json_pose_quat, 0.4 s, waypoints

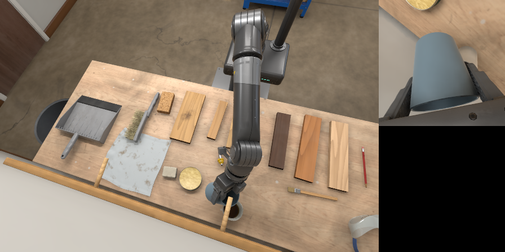R 844 42 1033, 46 -10 -88, -69 59 -43, 83. Camera 928 5 1812, -35 -18 -92, -30 95 -8
{"arm": {"position": [0.844, 0.042, 1.033], "rotation": [0.190, -0.428, 0.870, -0.151], "gripper": 0.083}}

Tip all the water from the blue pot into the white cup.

{"arm": {"position": [0.880, 0.020, 1.004], "rotation": [0.108, -0.486, 0.837, -0.227], "gripper": 0.074}}
